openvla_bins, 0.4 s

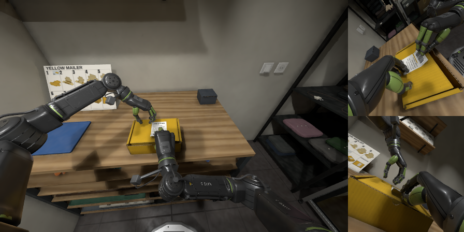R -69 87 521, -20 -9 98, -5 -99 -10, 0, tips 15 40 124, 24 50 125, 7 51 126, -10 43 56, -22 42 51. L -141 26 572, 1 81 59, -99 9 -10, 34, tips 15 -26 124, 21 -69 125, 4 -80 130, -12 -69 122, -28 -71 109. Base. Head 0 40. Camera 501, 0 -77 -64

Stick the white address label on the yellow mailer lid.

128 128 127 128 128 128 0 128 128 128 128 128 128 128 128 128 128 128 128 128 128 128 175 128 131 128 128 128 77 128 128 128 128 128 128 128 134 126 128 128 128 128 128 128 128 128 128 128 128
